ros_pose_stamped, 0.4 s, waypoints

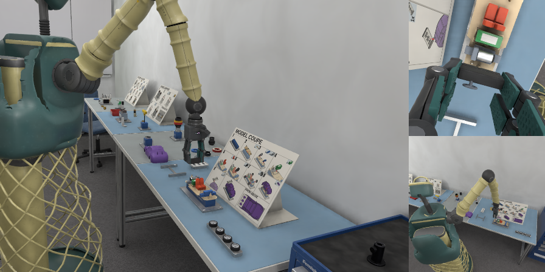R 265 -704 1000, 0 -1 -100, -86 50 -1, 49. Base. Camera -866 -1480 1472, 81 52 -26, 55 -83 6
pose: {position: {x: 0.2654, y: -0.7037, z: 1.0002}, orientation: {x: 0.498, y: -0.867, z: 0.006, w: 0.003}}
gripper: {position: 0.0490}
base: {forward: 0.0000, left: 0.0000, turn_left: 0.000}

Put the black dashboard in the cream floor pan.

pose: {position: {x: 0.2128, y: -0.7870, z: 0.9909}, orientation: {x: 0.498, y: -0.867, z: 0.006, w: 0.001}}
gripper: {position: 0.0373}
base: {forward: 0.0001, left: 0.0000, turn_left: 0.000}
